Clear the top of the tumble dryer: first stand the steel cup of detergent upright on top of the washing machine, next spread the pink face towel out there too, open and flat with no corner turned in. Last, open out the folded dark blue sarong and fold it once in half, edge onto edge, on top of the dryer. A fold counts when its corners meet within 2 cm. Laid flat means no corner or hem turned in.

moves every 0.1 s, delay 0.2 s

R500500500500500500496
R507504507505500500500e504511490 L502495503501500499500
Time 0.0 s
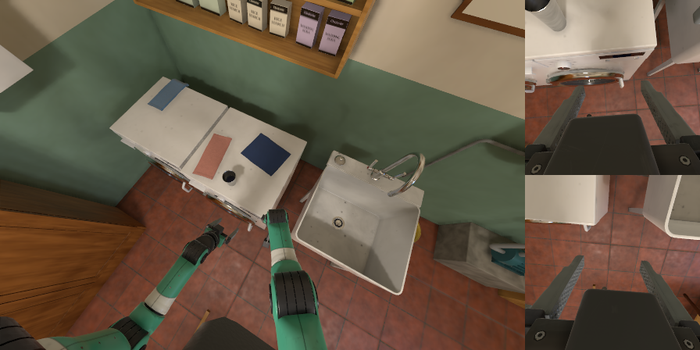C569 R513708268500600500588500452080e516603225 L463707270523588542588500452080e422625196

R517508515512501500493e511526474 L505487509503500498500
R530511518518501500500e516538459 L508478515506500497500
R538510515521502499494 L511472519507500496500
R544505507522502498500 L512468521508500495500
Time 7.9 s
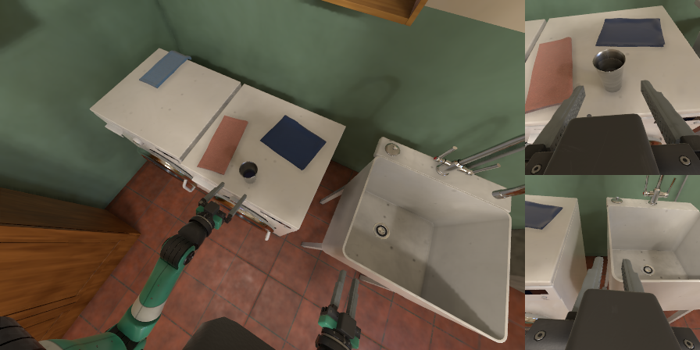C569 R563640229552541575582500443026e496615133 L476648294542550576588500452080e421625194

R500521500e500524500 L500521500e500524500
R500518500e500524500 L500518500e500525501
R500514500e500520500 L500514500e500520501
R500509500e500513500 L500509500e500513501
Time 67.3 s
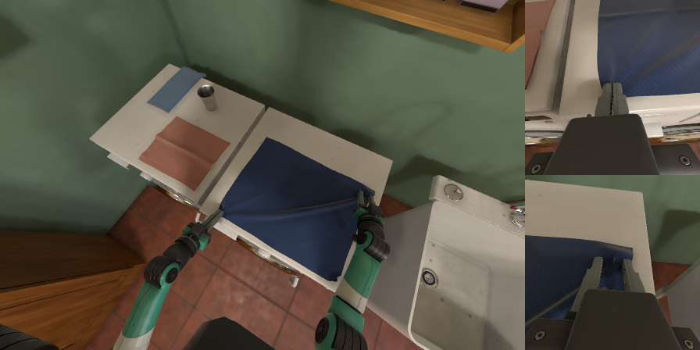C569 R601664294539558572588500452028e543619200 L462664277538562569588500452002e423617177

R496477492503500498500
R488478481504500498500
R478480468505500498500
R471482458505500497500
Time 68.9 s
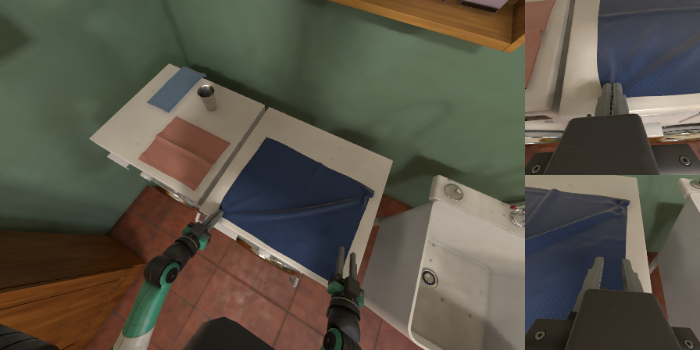C569 R568653242541553574588500452025e505625149 L462664277538562569588500452002e423617177

R481511468497500502500
R491506485
hold
hold
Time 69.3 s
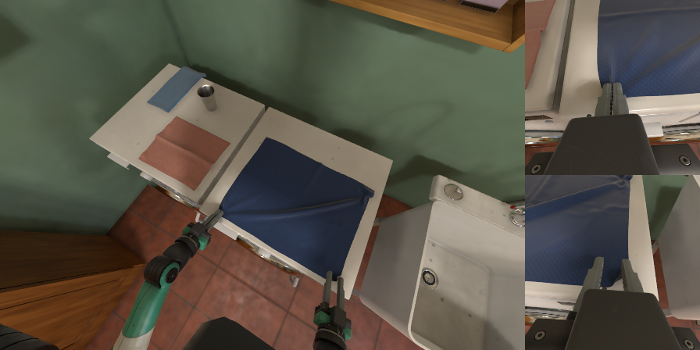C569 R558657225539558572588500452025e490616139 L462664277538562569588500452002e423617177

hold
R496502502498500501500
R495505502496500502500
R497510501496500502500
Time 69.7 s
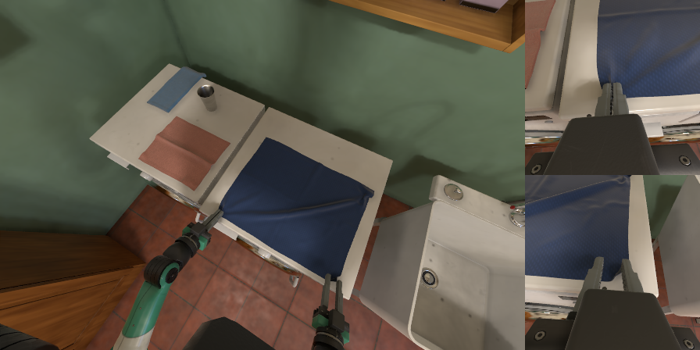C569 R557657224539558571588500452025e489615139 L462664277538562569588500452002e423617177

R502515499
R505516498499500501500
R508513496
R508509495
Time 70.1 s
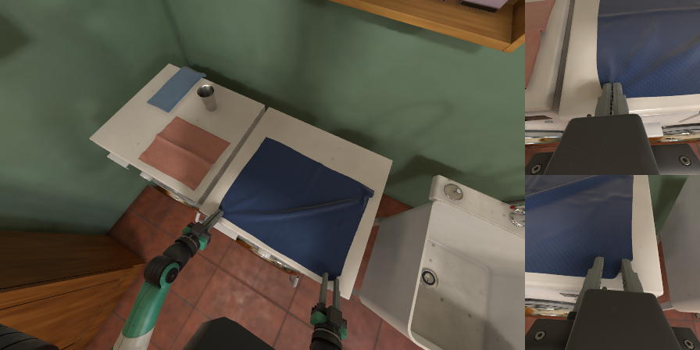C569 R556660225538562569588500452025e492616137 L462664277538562569588500452002e423617177

R508506495
R506504497
R503502498500500500490
R500502500
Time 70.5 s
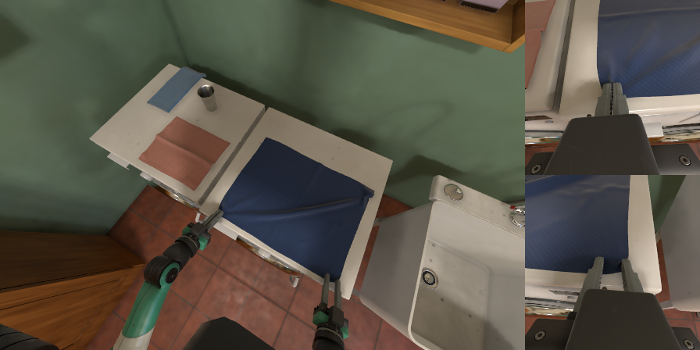C569 R559664223537562569588500452025e488617144 L462664277538562569588500452002e423617177

R498502500499500500490
R497502501499500500491
R495502502500500500492
R495502502500500500495
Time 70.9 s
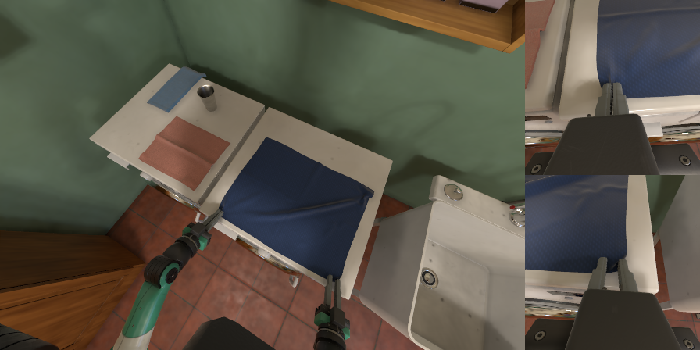C569 R560664223538562569588500452016e488617145 L462664277538562569587500452002e423617177

R495502502
R496502501499500501500
hold
hold
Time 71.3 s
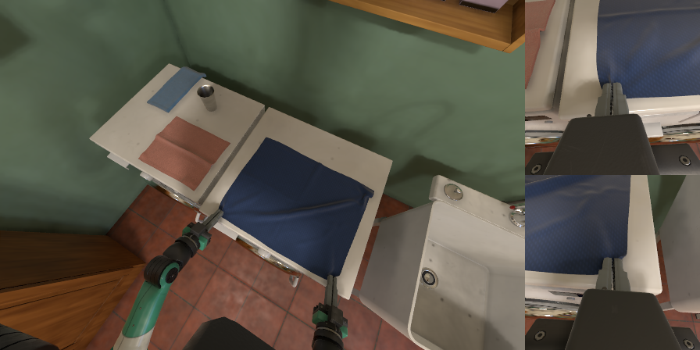C569 R559664224538561569588499452002e489617142 L462664277538562569588500452002e423617177

R498501500
R497496500
R497490501
R497484502
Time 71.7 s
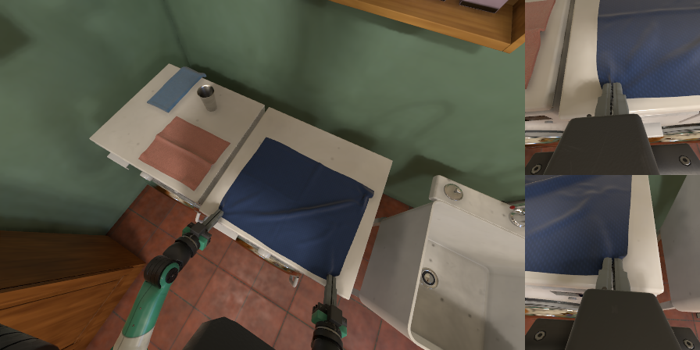C569 R558664224538562569588500452002e490617141 L462664277538562569588500452002e423617177

R497483502
R498488501
hold
hold
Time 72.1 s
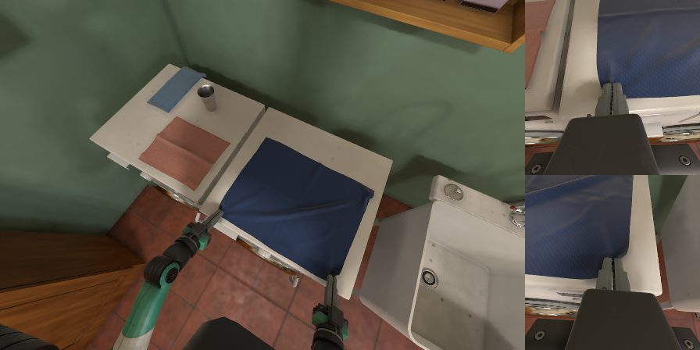C569 R557660224537562569588500452002e491617139 L462663277538562569588500452002e423617177

hold
hold
R506487514504500497500 L507485513503500498500
R513475527508500495500 L515469526506500497500
R518465538511500494500 L521458536509500495500
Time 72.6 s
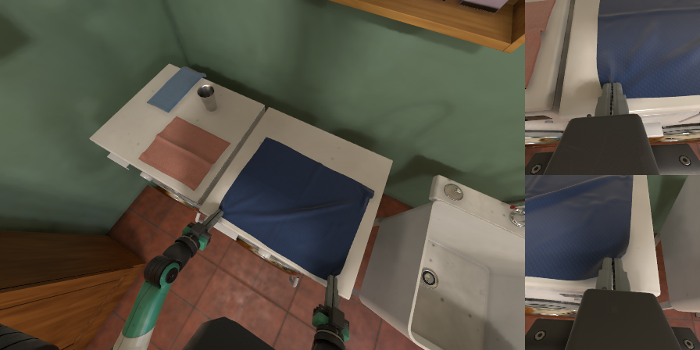C569 R557658225537562569588500452002e491616138 L462664277538562569588500452002e423617177

R519463540511500494500 L522456538511500494500
R518463539512500494500 L521456537513500493500
R518463538512500493500 L521456536514500492500
R517462537513500493500 L520455534514500492500
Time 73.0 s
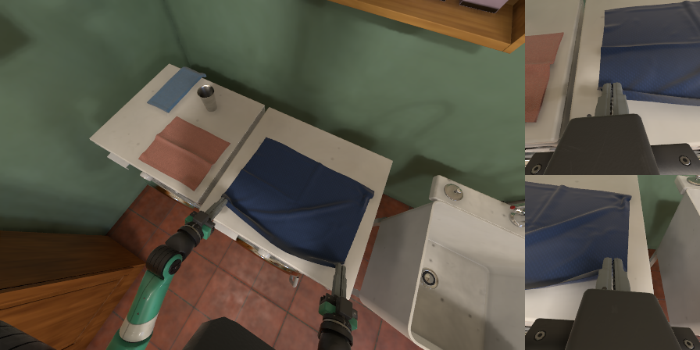C569 R562648236541552575588500452002e500621141 L468651288541553574588500452002e422621185

R516459534514500493500 L518454532514500492500
R514455529514500493500 L516451527514500492500
R512450524514500492500 L513447523514500492500
R510446519514500492500 L511444519514500492500
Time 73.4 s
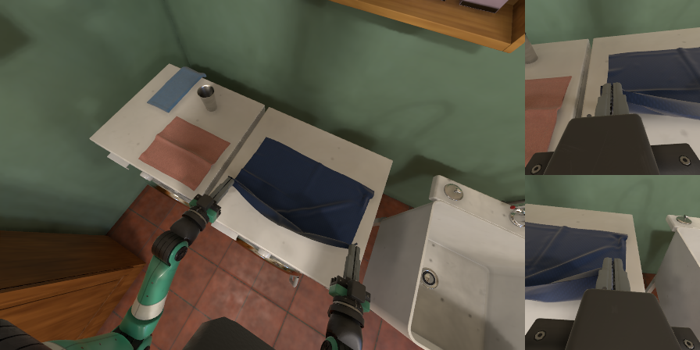C569 R569634249545536582588500452002e508625149 L475635301545536582587500451002e425626195

R509444517514500492500 L509443517514500492500
R508442515514500492500 L509442515514500492500
R508442515514500492500 L508442515514501492500
R508442515514500492500 L508442515514502492500
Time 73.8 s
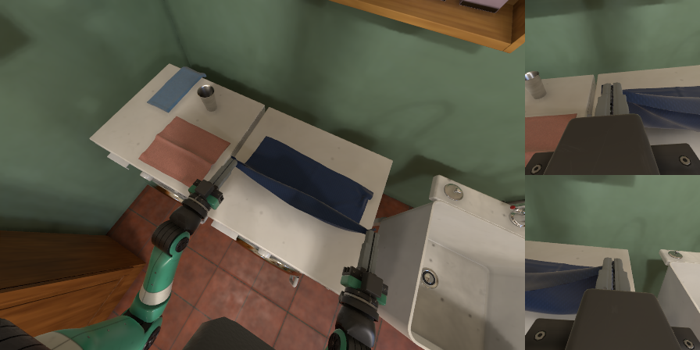C569 R573615257547516587588500452002e513628156 L480615309548517586587500451002e428628203

R508442515514500492500 L507442515514503492500
R507441513515500492500 L507442513514503492500
R506441510514500493500 L506441510514503492500
R504441507513500493500 L504441508513501492500
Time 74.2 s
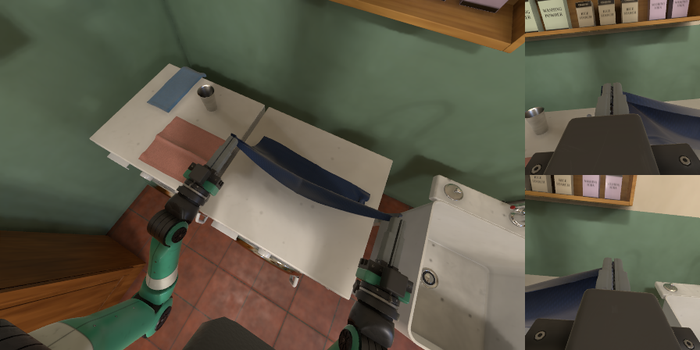C569 R576594263548497588588500452002e519629165 L483594314550497586586500450002e432629213

R503442506511500494500 L503442506511500493500
R504450508508500495500 L504450508508499495500
R506462511 L506462511
R510482517500500500500 L510482517500498500500
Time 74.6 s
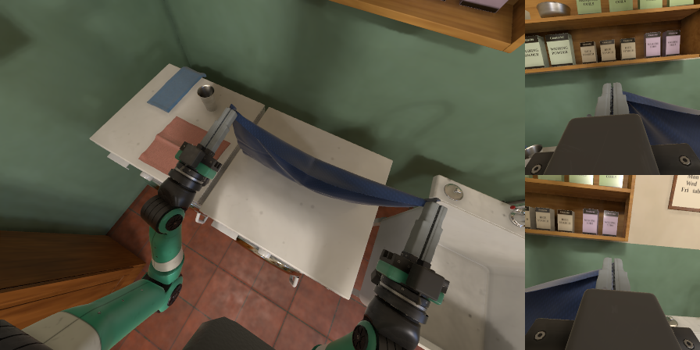C569 R577572266547478586588500452002e526628176 L484572317551478583585500448002e437628225

R513501522497500502500 L512500522497497502500
R516518526495500503500 L514518527494496503500
R517529528493500504500 L515529529493497504500
R517536530491500505500 L516536530491498505500
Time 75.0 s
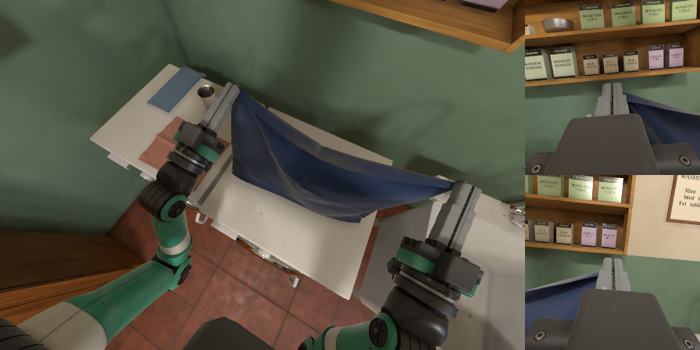C569 R581564272547476585588500452002e532626187 L488564323549476584586500450002e442626236

R517538530490500506500 L517539530490500506500
R517540530489500506500 L516540530489500506500
R517541530489500506500 L516541530489500506500
R516541530489500506500 L516541530489500506500
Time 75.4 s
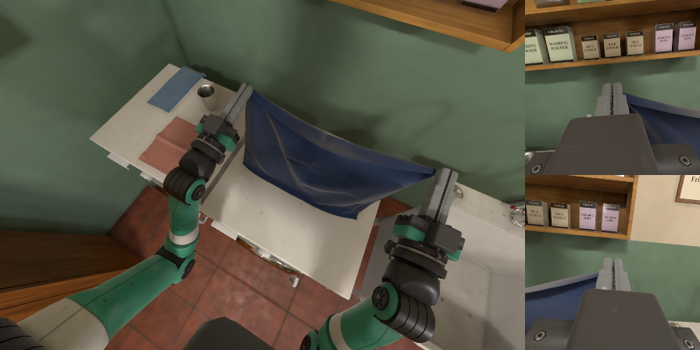C569 R587575283548487587588500452002e534624191 L493575334548487587588500452002e445624240

R516540530489500506500 L516541530489500506500
R517540530490500506500 L516540531490500506500
R518540530491500505500 L517540531491500505500
R518539531492500504500 L518538532492500505500
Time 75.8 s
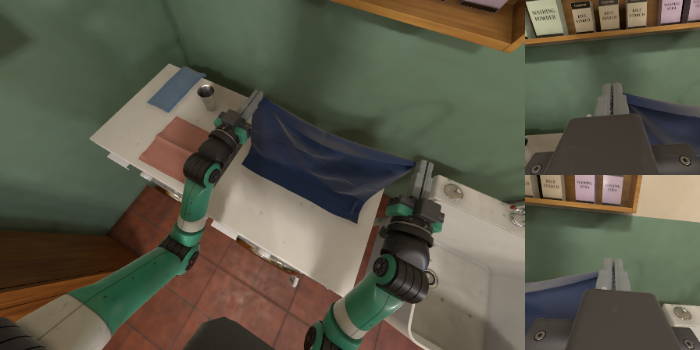C569 R593590294548502588588500452002e537622196 L499590345548502587588500452002e447622245

R518538532492500504500 L518538532492500504500
R518537533492500504500 L518537532492500504500
R518537533492500504500 L518537532492500504500
R518537532493500504500 L518537532493500504500
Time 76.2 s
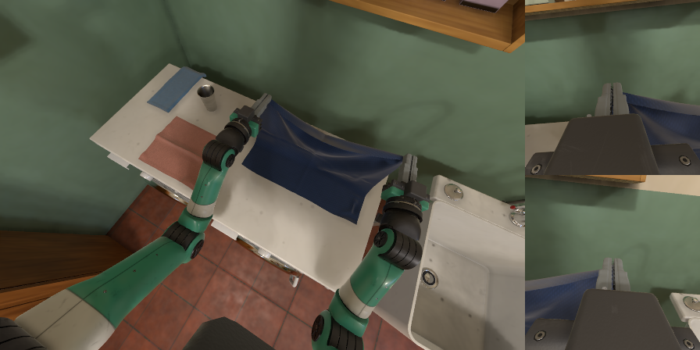C569 R600604305547514587588500452002e541618203 L506604357548514587587500452002e451618252

R516535530493500504500 L517535531493500504500
R511524520 L511524521
R505511510 L505512509
L501503501
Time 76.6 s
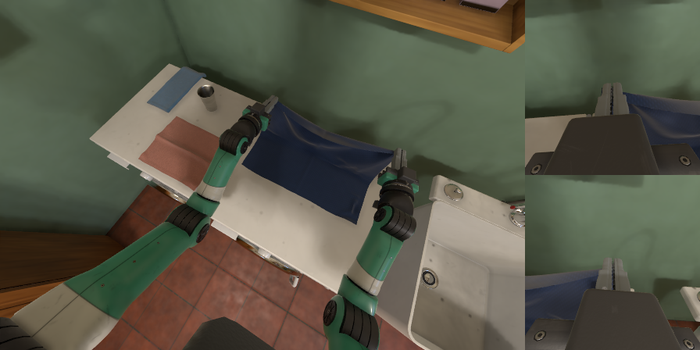C569 R606618317547524585588500452002e546610212 L512618369547524585587500452002e456610262

hold
hold
hold
hold
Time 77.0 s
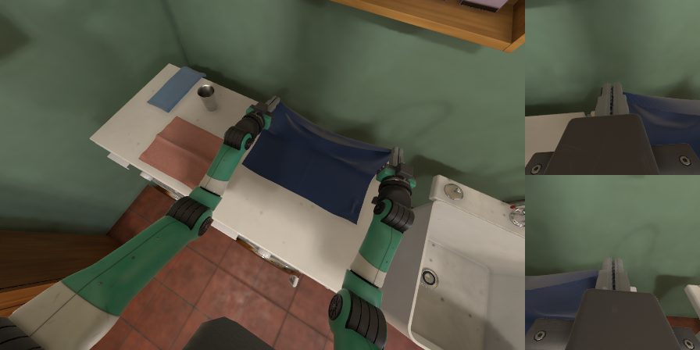C569 R607621319546526585588500452002e548607214 L514621371547527584587500452002e457607264

hold
L500500500
hold
hold
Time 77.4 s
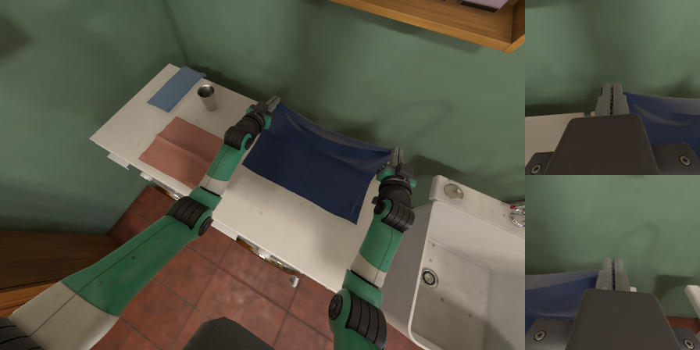C569 R607621319546526585588500452002e548607214 L514620371547527584587500451002e457607264

hold
hold
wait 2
R491508483497500502500 L492507485497499502500
R482515466495500503500 L484515470495499503500
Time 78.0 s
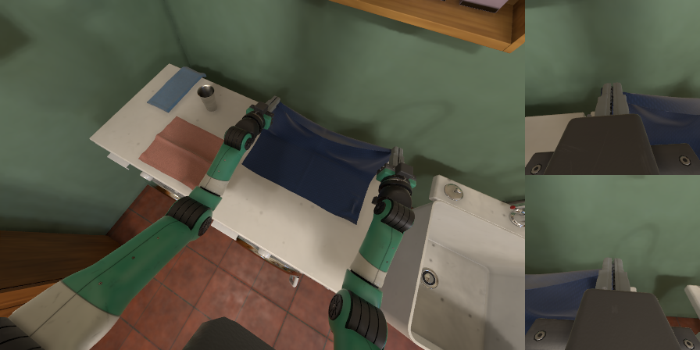C569 R607620319546526585588500452002e548607214 L514621371547527584587500451002e457607264

R475522452493501504500 L478522458493499504500
R475523452493501504500 L477524458493500504500
R479525459493500504500 L480525464493500504500
R481529465493500504500 L481529467493500504500
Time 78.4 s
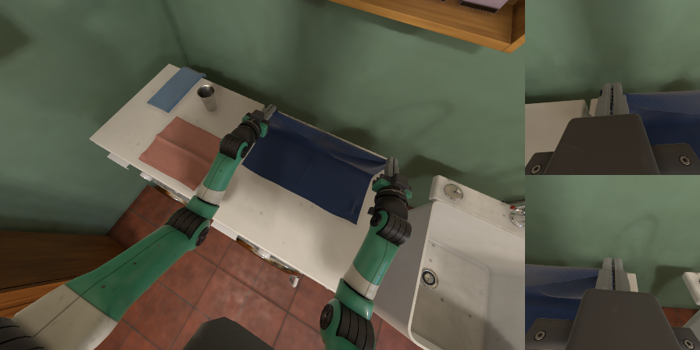C569 R602625310546532583588500452002e543615207 L509625362545532583588500452002e454614257

R483532469493500504500 L482532470493500504500
R483533471493500503500 L483533472493500504500
R484533472493500503500 L484533473493500503500
R484533472494500503500 L484533472493500503500
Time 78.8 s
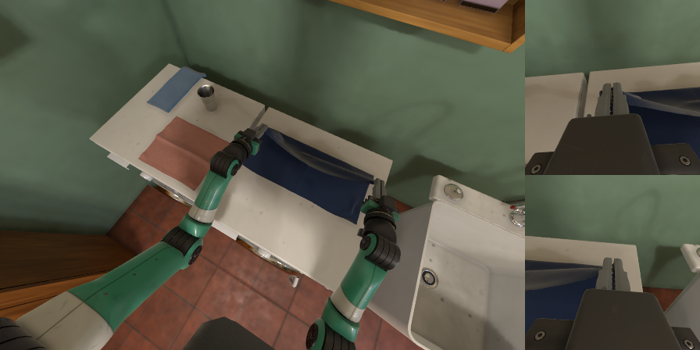C569 R595635296544541580587500451002e537622196 L502635350543541580588500452002e448621247

R484533472495500503500 L483533472494500503500
R484533472496500503500 L483533473494500504500
R485531473496500502500 L484531474495500503500
R487528475495500503500 L485528476496500502500
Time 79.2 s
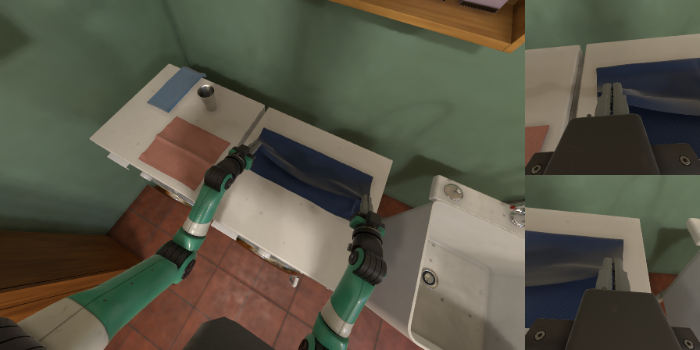C569 R589647286542549576587500451002e532626187 L496647339542550576588500452002e444625238

R488524478495500503500 L486524478496500502500
R490522480495500503500 L488522481496500502500
R492519484496500502500 L491519485497500502500
R494516488497500501500 L493517489
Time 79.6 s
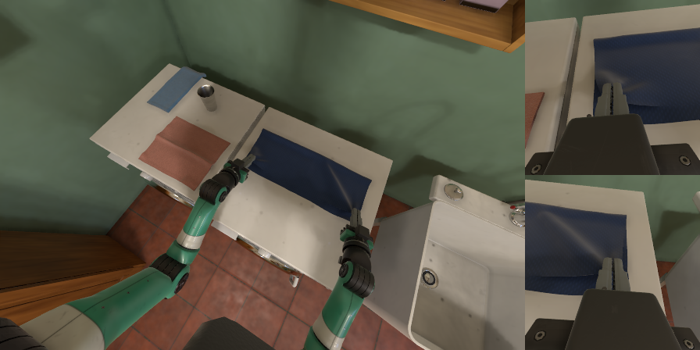C569 R584657276541555573587500451002e527628179 L490657330540555573588500452002e440627230

R496510493 L496511494499500501500
R498505497
hold
hold
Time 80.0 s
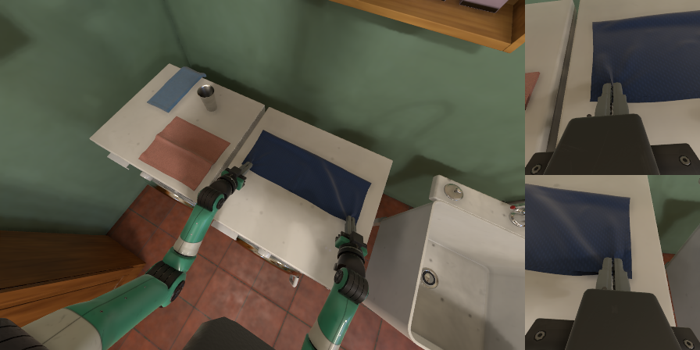C569 R581663271540558571587500452002e525629176 L488663326539558571588500452002e438628226

hold
hold
R500499498 L499498499
R500499497 L499497498
R500502497 L499500498
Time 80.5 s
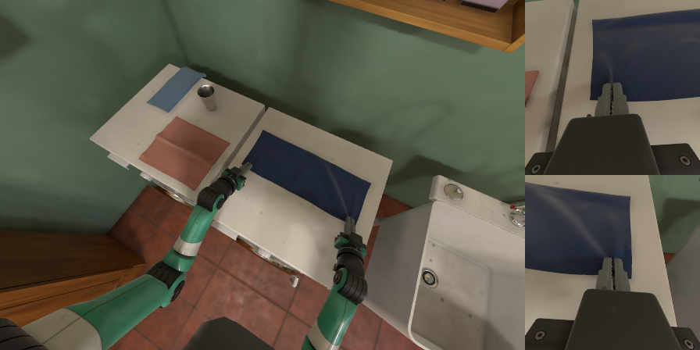C569 R581663271540558571587500452002e525629175 L488664326539558571588500452002e438628226

R500504498 L500504499
R501504500 L500505500
R500502500500500500508 L500503500500500500510
L500502499500500500508
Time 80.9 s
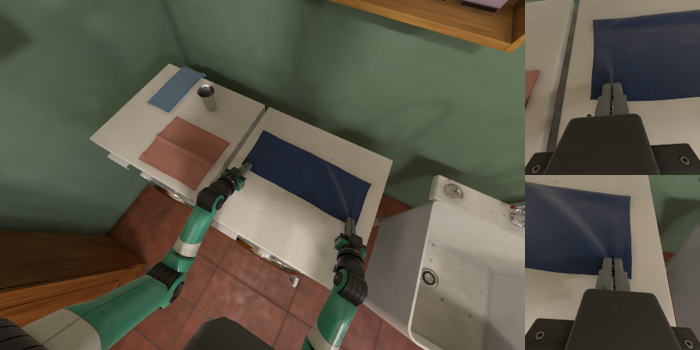C569 R581664270540558571587500452002e525629175 L487664325539558571588500452002e438628226

R500501499500500500518 L499502499500500500518
R502501499 L498501501
R504501498500500500528 L496501502500500500520
R506501497 L494501503
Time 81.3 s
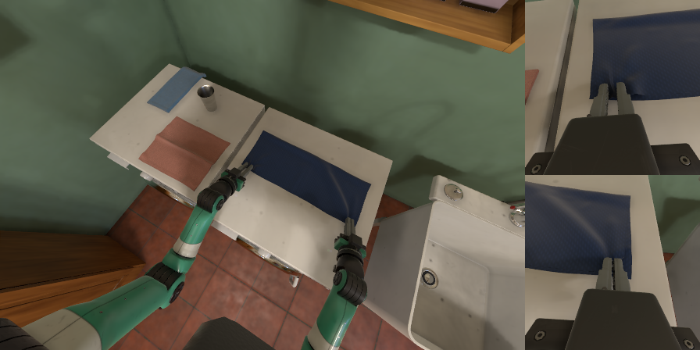C569 R581664270540558571587500452002e525629174 L487664325539558572588500452010e438628226

R506501496 L493501503499500500500
R506501496499500501500 L492501503
R505501496 L493501503
R504501497
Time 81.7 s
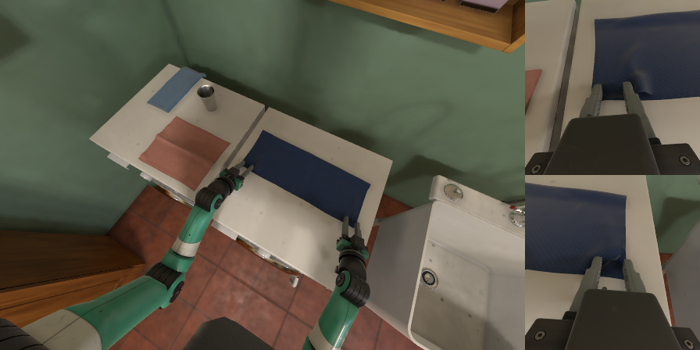C569 R583664269540558571588500452030e525629174 L486664326539558572588500452029e437628226

R502500498500500499500 L497500501
R501493499502500498500 L498493500502499499500
R501484497505500497503 L497484500505499498504
R498475491506500497500 L494476494507500497500
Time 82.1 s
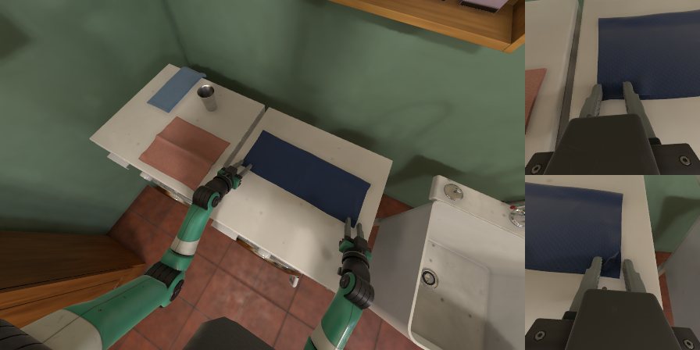C569 R585664269539558571588500452030e525629175 L484664327540558571588500452030e437628226

R495472484507500496509 L489472487507500496505
R489470474506501496500 L483470476507500496500
R485469467506502497505 L479469469507500496506
R482467462505503497500 L478467465507500496500
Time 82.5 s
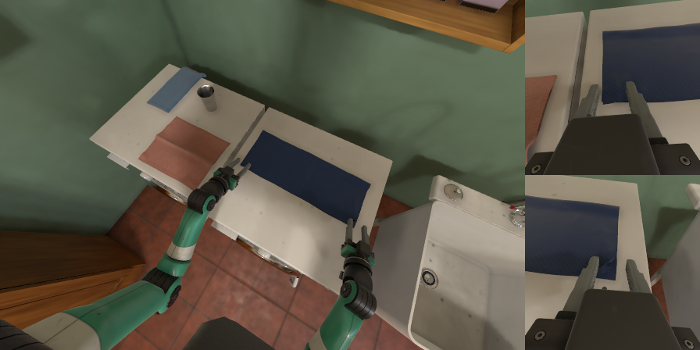C569 R584657266541552575588500452039e522629170 L482657325541552575588500452038e435629222

R482467461504503498506 L477467464506499497506
R482467461504502497500 L477467464505497498500
R483468464505502497500 L478469466503495499500
R488478475 L485478477
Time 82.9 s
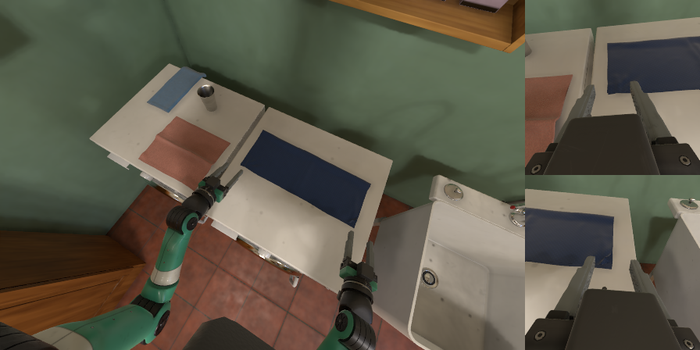C569 R578645253545546577586500449050e513628159 L474645313543544579588500452050e430628207

hold
L499497499
hold
hold
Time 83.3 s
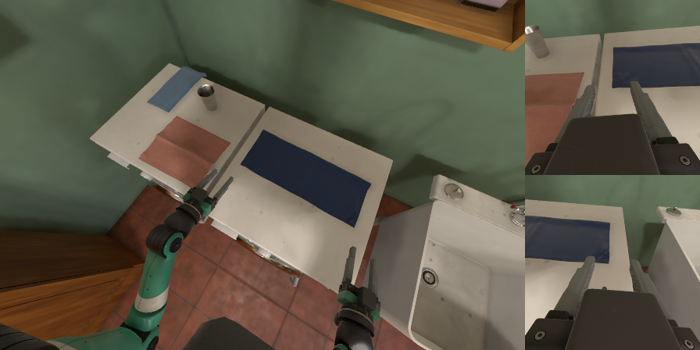C569 R573637243548542577585500448050e505625151 L468637304540541582590500456050e428626197

R500500498 L521503492500506499497
R501500497 L542506485500511499494
R502500496 L557508480501516500500
R502500495 L559508478501517500492
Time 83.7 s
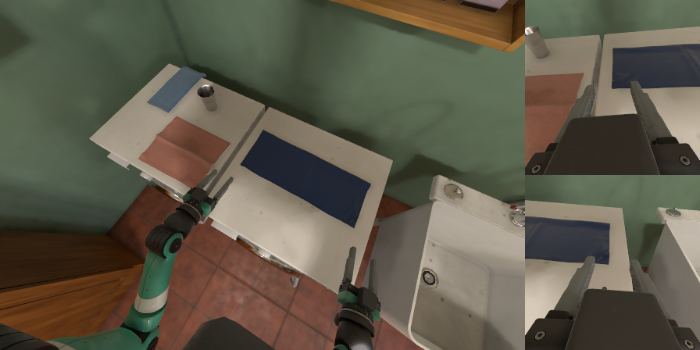C569 R574637243548541578585500448050e505625151 L470637303541541581589500455050e427626197

R502500496 L559507478500517500500
R502500496501500500500 L560507478500517500497
R502500496501500499500 L560507478500517500500
R502500495502500499500 L560507478500518500497
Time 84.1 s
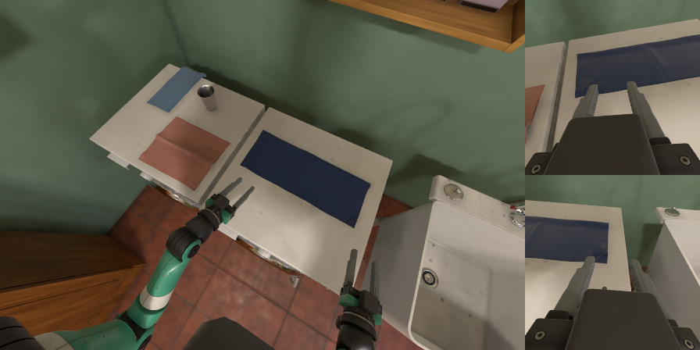C569 R574637241548541578585500448050e504625151 L490639296556540572579500439041e424627201

R501500495502500499500 L559508478499518500500
R502500495503500498500 L559508478498517501497
R502500496 L560508478498517502500
R502500495502500499500 L560508477498517503497
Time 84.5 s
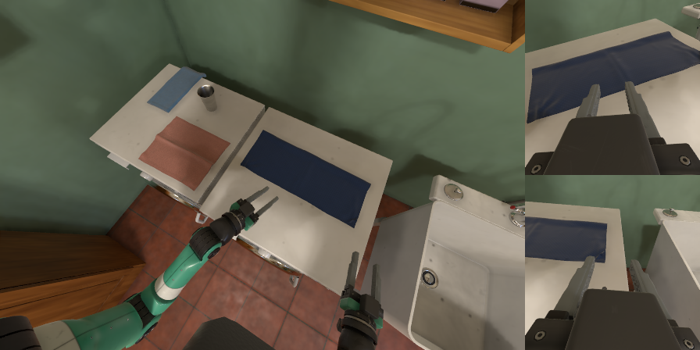C569 R575637240548539578585500448050e501624151 L512642288570540559565501424035e427628210

R502500496 L560507478498517502500
R502500496 L559507478498516502497
R502500496 L559507478499514502500
R502500496 L559508478499512502497
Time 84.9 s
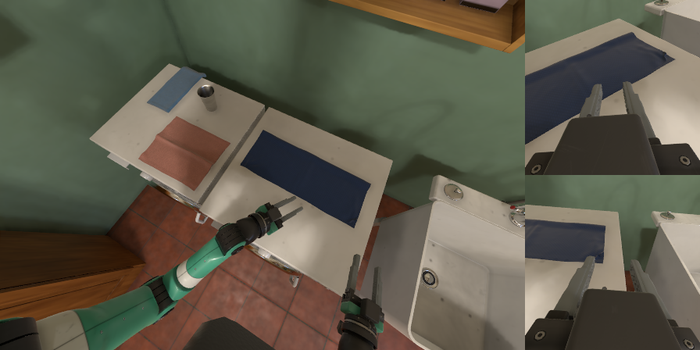C569 R575636238549537579585500448050e499624151 L533645281579544543548500412029e436629219

R501500496 L559508479499510503500
R502500496 L559510482498509505500
R501500497 L558513487498508507500
R501500498 L557517493498507507500
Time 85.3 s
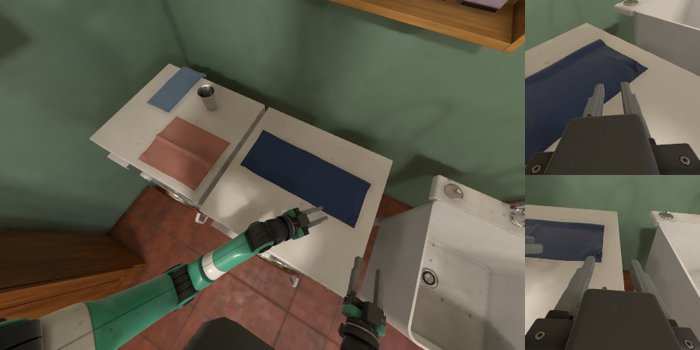C569 R576637236549537579585500448050e498623152 L555648273583546530534500406023e450627226

L552520499498507507500
L547521503498507507500
R500500500 L536517505498505506500
L521510504
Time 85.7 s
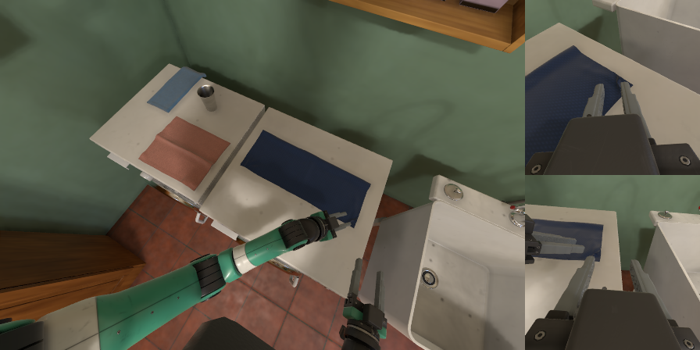C569 R577637235549536579585500448050e497623152 L576654270582553522525500403023e469618232

hold
hold
hold
hold
